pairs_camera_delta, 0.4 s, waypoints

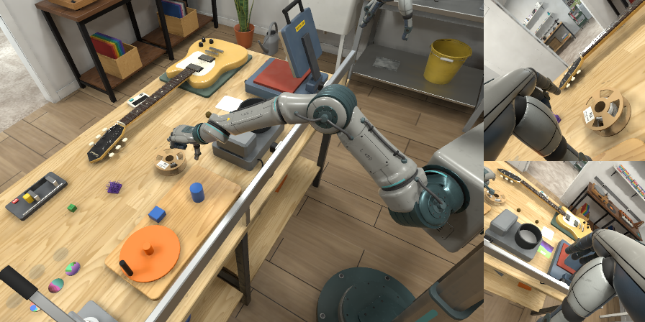R 374 -348 828, 4 66 75, -77 -46 44, 93, tips 15 -10 122, 21 103 119, 4 105 123, -13 105 119, -28 101 98. L -202 -45 1070, -28 59 76, 84 53 -10, 65, tips 15 10 122, 15 -103 119, 6 -36 87, -9 -31 78, -18 -32 70. Camera 1782, -4 -66 -75

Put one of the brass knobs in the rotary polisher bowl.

R: position x=+0 y=+0 z=+0 | L: position x=-15 y=-15 z=+3 rotation rx=+7.0 ry=-5.3 rz=+5.4 grip=-1 thumb thumb_x=+0 thumb_y=-1 thumb_z=+0 index index_x=+1 index_y=+0 index_z=+0 middle middle_x=+0 middle_y=+0 middle_z=+0 ring ring_x=+0 ring_y=+0 ring_z=-1 little little_x=+1 little_y=+0 little_z=+0
